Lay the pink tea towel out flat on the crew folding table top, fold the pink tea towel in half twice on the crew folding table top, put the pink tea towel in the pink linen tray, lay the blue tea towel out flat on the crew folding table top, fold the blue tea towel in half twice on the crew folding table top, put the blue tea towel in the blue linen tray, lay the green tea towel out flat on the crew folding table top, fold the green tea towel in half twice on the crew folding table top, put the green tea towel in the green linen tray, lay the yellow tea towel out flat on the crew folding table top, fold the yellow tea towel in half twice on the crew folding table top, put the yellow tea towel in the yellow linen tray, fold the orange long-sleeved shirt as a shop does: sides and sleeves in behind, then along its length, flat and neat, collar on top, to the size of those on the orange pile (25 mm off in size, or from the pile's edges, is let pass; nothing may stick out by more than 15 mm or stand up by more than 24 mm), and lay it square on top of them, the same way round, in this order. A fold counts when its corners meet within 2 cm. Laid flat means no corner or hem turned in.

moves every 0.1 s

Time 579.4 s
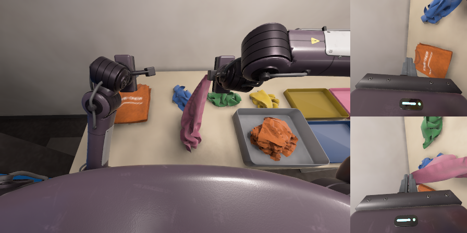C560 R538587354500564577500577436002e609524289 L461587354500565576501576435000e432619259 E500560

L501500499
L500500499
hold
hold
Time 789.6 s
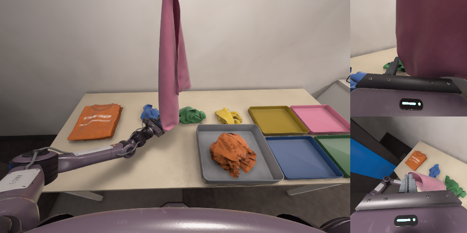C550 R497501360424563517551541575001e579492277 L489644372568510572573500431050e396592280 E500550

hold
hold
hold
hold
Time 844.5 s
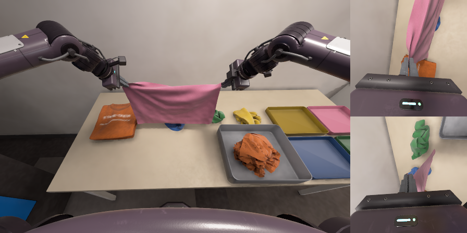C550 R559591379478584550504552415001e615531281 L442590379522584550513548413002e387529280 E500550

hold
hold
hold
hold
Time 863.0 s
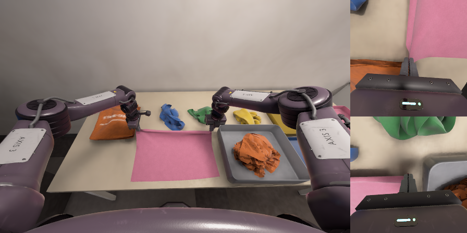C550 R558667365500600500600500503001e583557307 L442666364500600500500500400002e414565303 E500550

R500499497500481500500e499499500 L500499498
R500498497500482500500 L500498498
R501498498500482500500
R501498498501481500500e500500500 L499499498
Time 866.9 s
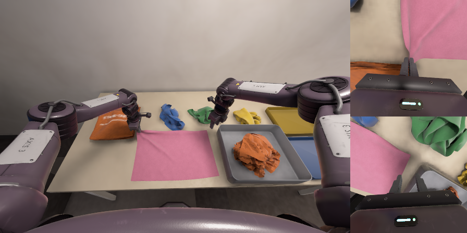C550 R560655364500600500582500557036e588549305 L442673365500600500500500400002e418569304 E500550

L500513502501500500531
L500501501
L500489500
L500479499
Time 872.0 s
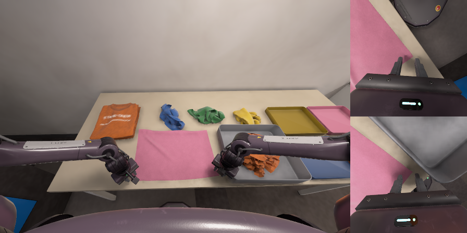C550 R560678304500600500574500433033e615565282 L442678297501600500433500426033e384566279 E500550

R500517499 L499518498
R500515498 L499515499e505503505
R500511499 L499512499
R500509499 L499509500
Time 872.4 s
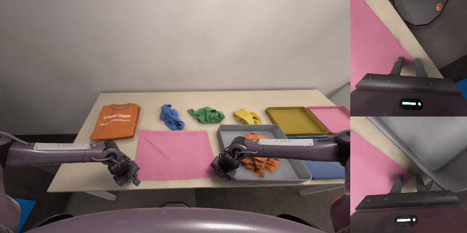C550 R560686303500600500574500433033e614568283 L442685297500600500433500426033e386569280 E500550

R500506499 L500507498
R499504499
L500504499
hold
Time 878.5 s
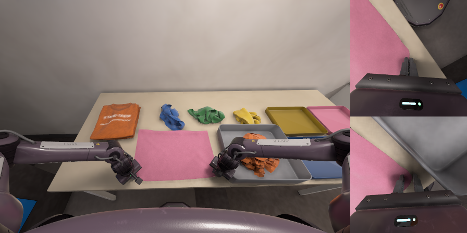C550 R559687305499600501574502433023e613569284 L444686299500600500433500426001e388570283 E500550

R501507498
R501507498499500499495
hold
R501507498499500499496
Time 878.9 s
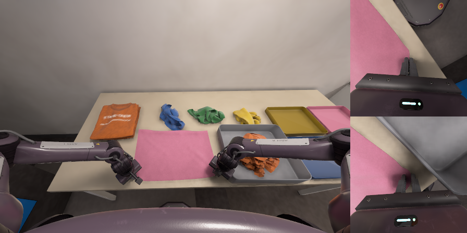C550 R558687305499600501574502433010e613569285 L444686299500600500433500426001e388570283 E500550

hold
R501507498499500499497
hold
R501508498
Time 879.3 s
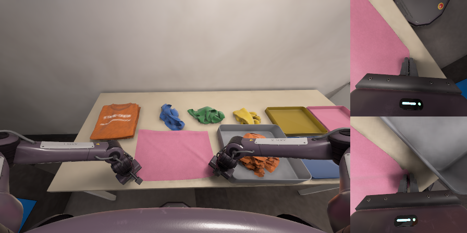C550 R558687305500600501574501433007e612569285 L444686299500600500433500426001e388570283 E500550

R500508498
R500507499
R500507499
hold
hold
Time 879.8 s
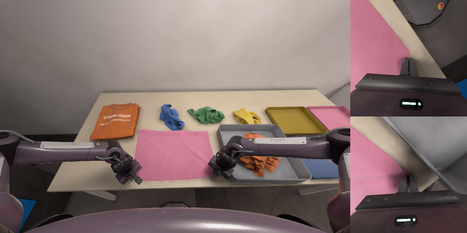C550 R557687306500600501574500433006e612569286 L444686299500600500433500426001e388570283 E500550

R500507499
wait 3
R500505499 L500501500
R499502499500501500500 L500499500500499500500
R499496498500502500500 L500493500500498500500
R500489498500503500495 L500487500500498500500
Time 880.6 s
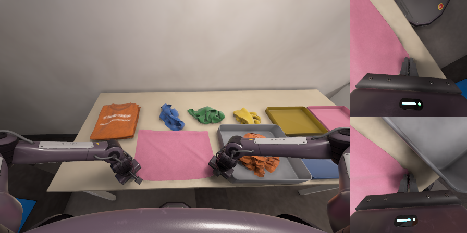C550 R557686304500600500573500432005e612569285 L444685299500600500434500425001e387569282 E500550

R500482499500504500500 L500482500500498500500
R501480498500504500500 L500480500500497500500
R500479498500504500500 L500479501500497499500
R500478499500505501500 L500478501500497499500
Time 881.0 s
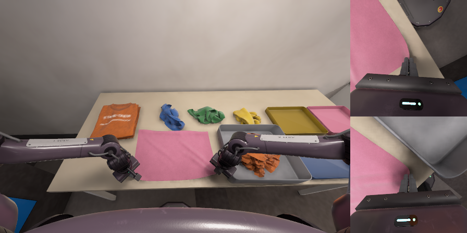C550 R557677304500600500569500428002e615565283 L444676300501600500437501422001e384566280 E500550

R499475498499506503500e510484490 L499476499499496497500e491484492
R500471495499507506500e514482484 L499472498499494495500
R499467494498509508500 L499469497499493492500
R499465493498510509500 L499466497498492490500
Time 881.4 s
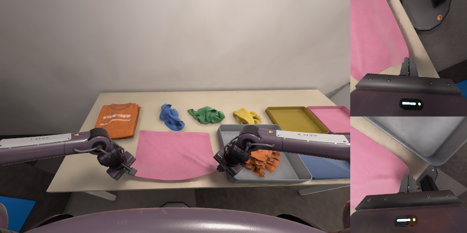C550 R557666303493600500562504422002e621558275 L443665299506600500443503418001e378559272 E500550

R499464494498510510500 L499463497498492490500
R499465494498510510500 L499463497498492490500
R499464495498510511500 L499464498498491490500
R499463495497510511500 L500464499498491489500
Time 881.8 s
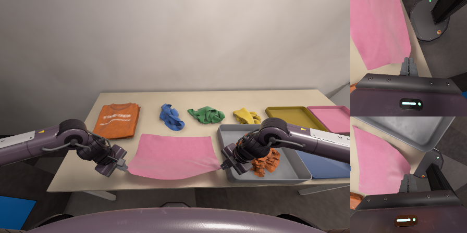C550 R556649301479598499548510413002e628553260 L443648299522598499454509412001e372554257 E500550

R499464494497510511500 L500464497498492489500
R499466492497510510500 L498465495497492489500
R499468489497509511500 L498467492497492489500
R500469487496508511500 L499469490496493489500
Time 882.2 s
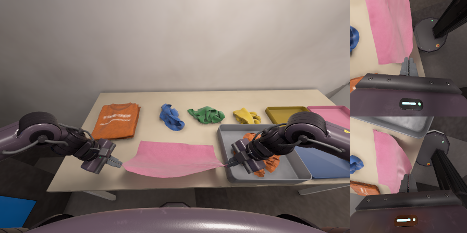C550 R556633299463593499532512406002e632551244 L442632298538593500468513406001e369551241 E500550

R500470485496507512500 L499471487495494489500
R500471484495506512500 L500472485495494488500
R499472484495506512500 L500473484495494488500
R499472484495506512500 L499472484495494488500e505507468
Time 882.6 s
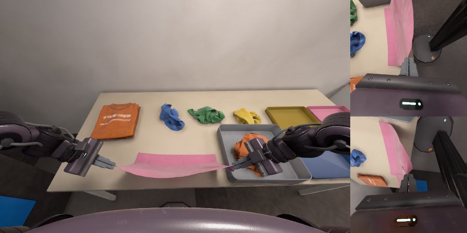C550 R556617292445584498519510402002e631552228 L442617291555584498481510402001e370551227 E500550

R499472483495506512500 L499471484495493488500e506509469
R500471483495506512500e492507469 L500471485495493488500
R500472483495506512500 L500472485496494488500e508499473
R500474484495506512500e490508471 L499473485495495489500e509493473
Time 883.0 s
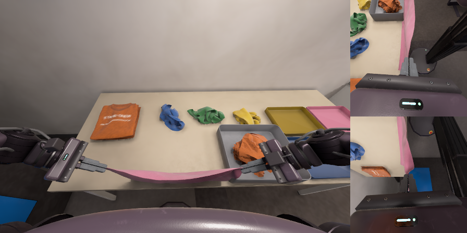C550 R556607286433574498509506401002e628555214 L442606286567574499491506401001e373555213 E500550

R500475487496505510500e490505475 L499475487495495490500e509491477
R500479488496504509500e491505480 L500479488496496491500e509499480
R499484492497503507500 L500484492498497493500e507498486
R499492496499502504500e496502493 L499492495498498496500e504496492
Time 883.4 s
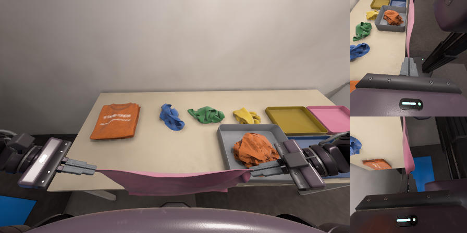C550 R556594280422563500501501400002e624556205 L441593281578563500499501400001e377553205 E500550

R500501498
L500505499
hold
hold
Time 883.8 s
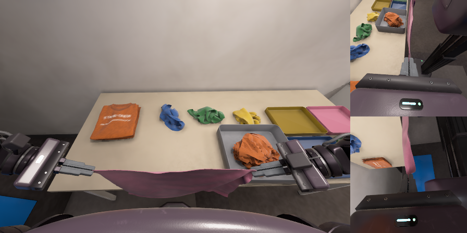C550 R556593280421562500500500400002e623557204 L441592280579562500500500400001e377552203 E500550

hold
hold
R500506499 L500505499
R500507499 L500507499
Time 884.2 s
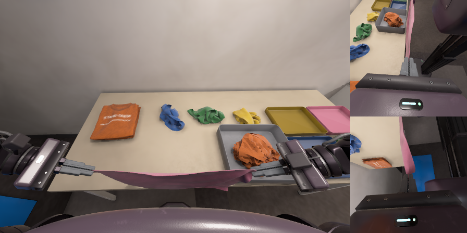C550 R556593280421562500500501400002e623557204 L441592280579562500500500400001e377552204 E500550

R500508499 L500508499
hold
hold
hold
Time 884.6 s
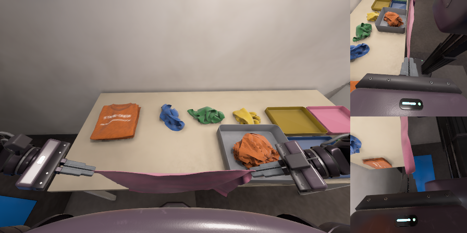C550 R556594280421562500500501400002e623556204 L441593280579562500500500400001e377552204 E500550

hold
hold
hold
hold
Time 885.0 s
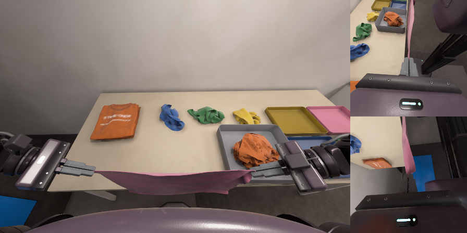C550 R556594280421562500500501400002e623556204 L441593280579562500500500400001e377552204 E500550

hold
hold
hold
hold
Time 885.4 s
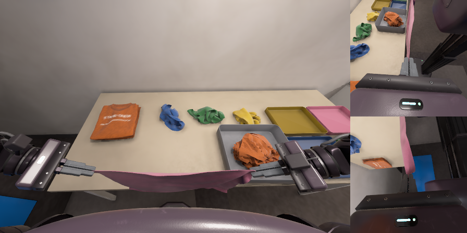C550 R556594280421562500500501400002e623556204 L441593280579562500500500400001e377552204 E500550

hold
hold
hold
hold
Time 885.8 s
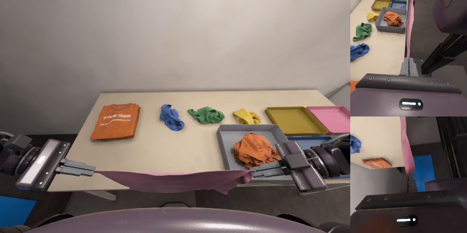C550 R556594280421562500500501400002e623556204 L441593280579562500500500400001e377552204 E500550

hold
hold
hold
hold
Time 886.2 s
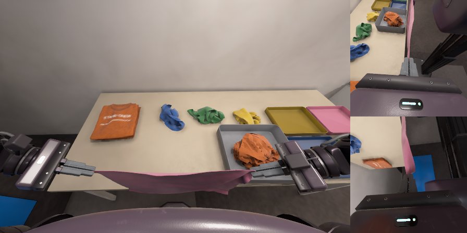C550 R556594280421562500500501400002e623556204 L441593280579562500500500400001e377552204 E500550

hold
R500507499 L500507499
R500510500 L500510499
R501515500 L501516499
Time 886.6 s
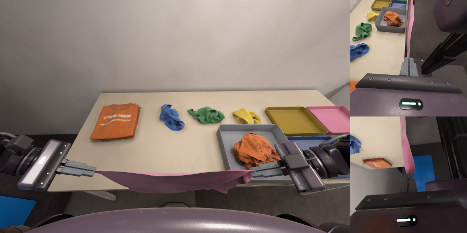C550 R556595280421562500500501400002e623556204 L441594280579562500500500400001e377552204 E500550

R501521500500500499500 L501521499500500501500
R501525500 L501525499
R501526501500501498500 L500526498500499502500
R501526500 L500527498
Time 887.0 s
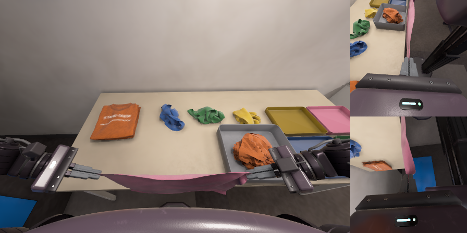C550 R556603281422563500500500400002e624554205 L442603280578563500500499400001e377550204 E500550

R500526500500500498500e503500506 L500527499501500502500
R500526503500500498500 L500526502500500502500
R500523507500501497500 L500523507500499503500
R501525513499502495500 L501525513499498505500
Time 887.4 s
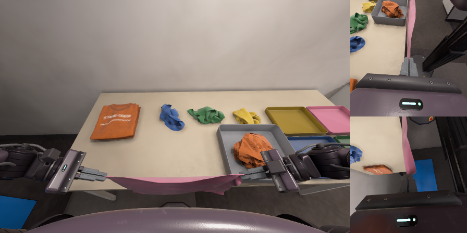C550 R556613282424565500500500400002e626553210 L442612281576565500500500400001e375549209 E500550

R501523519498503492500 L501524520498497508500
R501522525498503491500 L501524525498497509500
R501523527498503490500 L501523528498497510500
R500523528498503490500 L500522528498497510500
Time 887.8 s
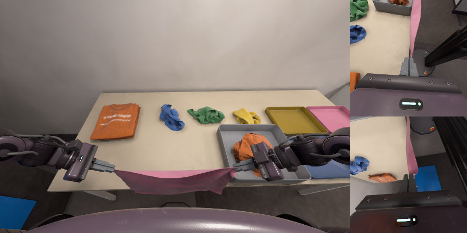C550 R556621293433574500496497400002e631552224 L442621292567574500504497400001e370550223 E500550

R499522528498504490500 L500521526498496510500
R500518527498504490500 L500517526498496510500
R501517527498504490500 L500517527498497511500
R500518527498504490500 L499518528498497511500
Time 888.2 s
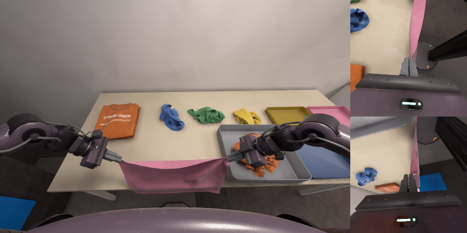C550 R556630305445584501490494401002e632552242 L442629304555584500510494401001e369551241 E500550

R500520528498503490500 L498519528498496510500
R500521528498504490500 L498519528498495509500
R500520527498505491500 L498519527498495509500
R500520525498506492500e488499536 L499519525498495508500e510501536
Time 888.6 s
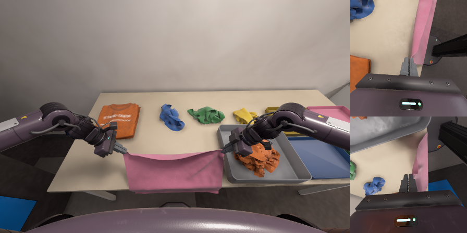C550 R556639317458591500483492402002e628552260 L442638316542591500517492402001e372554257 E500550

R500520524498507493500e487499534 L500520525499493508500
R501520525498508493500e486501533 L501520526499492507500
R501521524498508493500 L501520524498493507500e515505532
R501520526498507493500 L501520525498493507500
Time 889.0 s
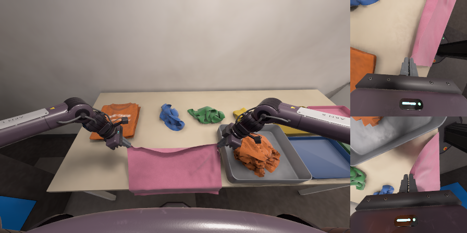C550 R556647329468595501471491405002e622552274 L442646327532595501528491404001e377555271 E500550

R500520526498507493500 L500520526498492507500
R500521525498508493500 L500521524498492507500
R500520525499508493500 L500520525499492507500
R500519525499508493500 L500520524499492507500
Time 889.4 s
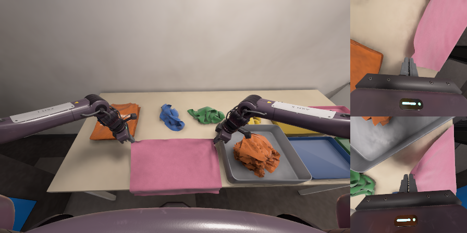C550 R556657340478598501460492409002e613556286 L442655339522598501540492409001e386559283 E500550

R500519525498508494500 L500520524498493506500
R500520524498507494500 L501520524498493506500
R500520522499507495500 L501520522499492506500
R501519520500508495500 L500519521500492505500
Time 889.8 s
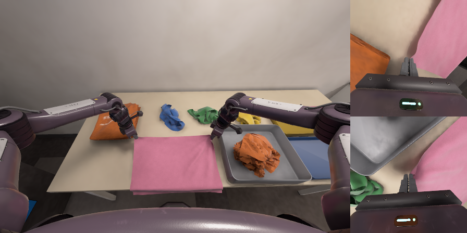C550 R556665351486599500449493414002e602560296 L442664349513599500551493414001e397563293 E500550

R502518520500508496500 L499518520500493504500
R501518519500507496500 L500519519500493504500
R501518519500507496500 L500519520500493504500
R501518520500507496500 L500519519500493504500
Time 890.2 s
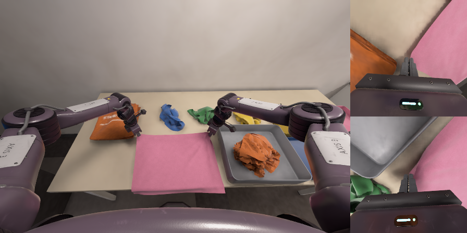C550 R557673360492600500439495421002e591566302 L442672359507600500560495420001e408568300 E500550

R500518520500507497500 L499518518500493503500
R500516515500506497500 L500516514500494503500
R501514511500505497500 L500515511500495503500
R501513507500503497500 L500513508501496502500
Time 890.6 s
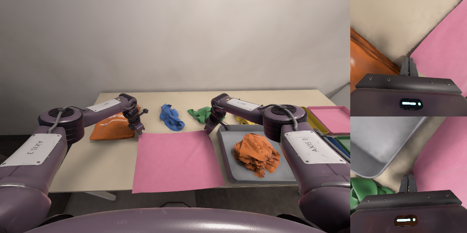C550 R557679367496600500433497426002e577572305 L442679365503600500567497426001e421574304 E500550

R500513504500503498500 L500512505501497502500
R500512503501503498500 L500511504500498502500
R499510502 L501510503500498502500
R499507502501501499500 L501507502
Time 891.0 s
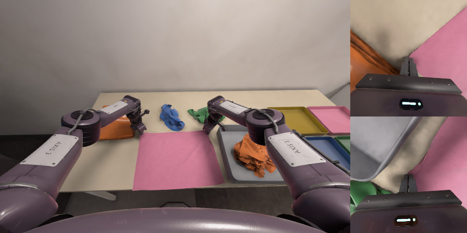C550 R557685370500600500430500429002e568577306 L442685369500600500570500429001e431578305 E500550

R499504501 L500504501
hold
hold
hold
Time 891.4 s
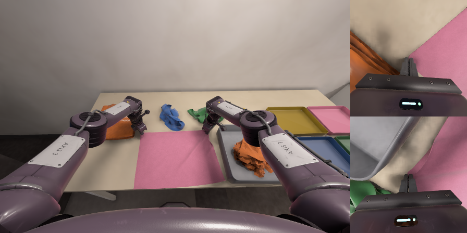C550 R557686371500600500429500429002e565578306 L442686370500600500570500429001e434579305 E500550

hold
R501500498 L500499499
R501499498500500500515 L499498500500500500514e508498502
R501499498500500500510 L499499500500500500511e508499502
